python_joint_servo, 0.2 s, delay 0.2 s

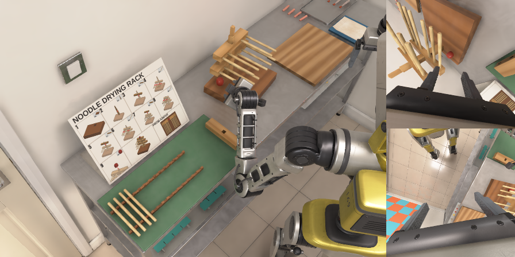R joints 117 5 -68 81 -64 115 -92, 340 29 445, 0 0 -100, 0 100 0, 110. L joints -2 21 30 131 19 -84 58, 417 444 171, 73 29 -61, -67 43 -60, 53. Torso joints 477. Base. Camera -570 427 1253, 58 10 -81, 17 -99 0
right.servo_j([2.041, 0.079, -1.192, 1.417, -1.123, 2.012, -1.609])
right.gripper.move(0.110)
left.servo_j([-0.042, 0.365, 0.520, 2.282, 0.328, -1.471, 1.011])
left.gripper.move(0.053)
torso.move(0.477)
base.move(0.000, 0.000, 0.000)

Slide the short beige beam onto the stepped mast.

right.servo_j([2.041, 0.079, -1.192, 1.419, -1.123, 2.012, -1.608])
left.servo_j([-0.204, 0.407, 0.457, 2.376, 0.191, -1.608, 0.952])
